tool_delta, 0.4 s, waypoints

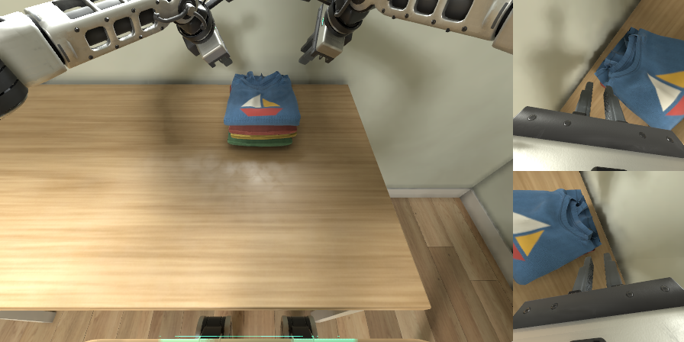R 120 304 568, -32 80 50, 19 -47 86, 20. L -78 308 568, 26 78 57, 42 44 -79, 20. Base. Head 0 54. Camera 1279, 0 81 58, 100 0 0

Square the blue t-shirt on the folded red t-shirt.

R492501497 L507505509511495471500 B500500500
